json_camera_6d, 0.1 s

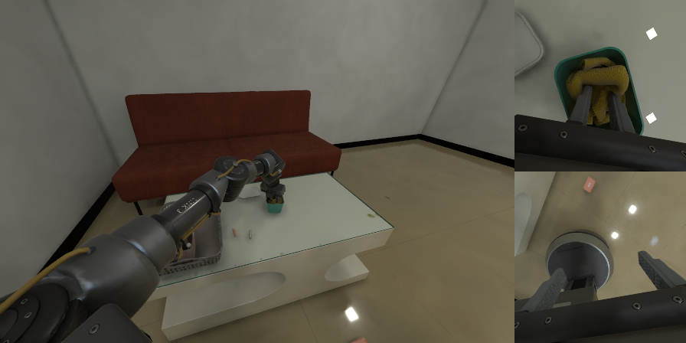R 331 196 129, 0 87 50, 88 24 -41, 110. L 88 142 883, 15 65 74, 88 25 -40, 26. Camera 1039, 0 -87 -50
{"right": {"position": [0.331, 0.196, 0.129], "rotation": [0.479, -0.439, 0.760, 0.878, 0.240, -0.415], "gripper": 0.110}, "left": {"position": [0.088, 0.142, 0.883], "rotation": [0.448, -0.716, 0.535, 0.881, 0.253, -0.399], "gripper": 0.026}}

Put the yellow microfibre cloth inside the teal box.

{"right": {"position": [0.331, 0.196, 0.130], "rotation": [0.479, -0.438, 0.760, 0.878, 0.240, -0.415], "gripper": 0.110}, "left": {"position": [0.088, 0.144, 0.884], "rotation": [0.449, -0.712, 0.539, 0.881, 0.253, -0.400], "gripper": 0.027}}
